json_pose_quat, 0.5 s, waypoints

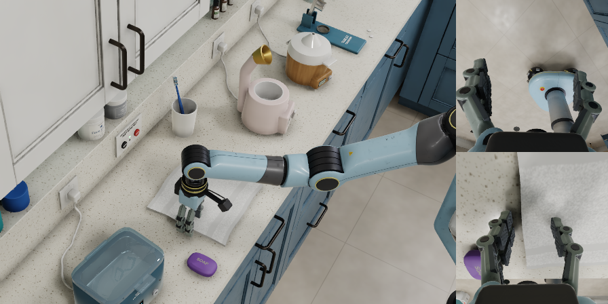R 632 -388 13, -1 1 -100, -69 -73 0, 53. L 616 241 -24, 0 0 -100, 0 -100 0, 104. Camera 965 681 1430, -25 -65 -71, -96 27 9
{"right": {"position": [0.632, -0.388, 0.013], "rotation": [0.002, -0.930, 0.369, 0.005], "gripper": 0.053}, "left": {"position": [0.616, 0.241, -0.024], "rotation": [0.000, -1.000, 0.000, 0.000], "gripper": 0.104}}

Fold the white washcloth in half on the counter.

{"right": {"position": [0.628, -0.392, 0.009], "gripper": 0.032}}
